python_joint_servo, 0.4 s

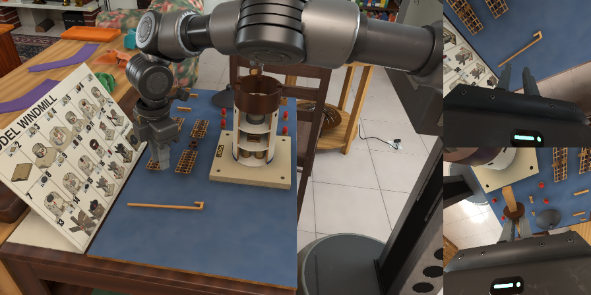R joints 120 16 -121 111 -60 21 -83, 484 -141 229, -2 0 -100, 100 -10 -2, 11. L joints 103 12 -129 58 -65 30 6, 666 239 163, 0 0 -100, -74 67 0, 25. Torso joints 755. Base. Camera 432 808 661, 13 -78 -61, -99 -17 1
right.servo_j([2.093, 0.286, -2.118, 1.930, -1.044, 0.360, -1.451])
right.gripper.move(0.011)
left.servo_j([1.803, 0.215, -2.254, 1.006, -1.135, 0.522, 0.097])
left.gripper.move(0.025)
torso.move(0.755)
base.move(0.000, 0.000, 0.000)

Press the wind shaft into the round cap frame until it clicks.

right.servo_j([2.221, 0.194, -2.089, 1.987, -1.001, 0.328, -1.932])
right.gripper.move(0.000)
left.servo_j([1.804, 0.217, -2.253, 1.008, -1.135, 0.521, 0.097])
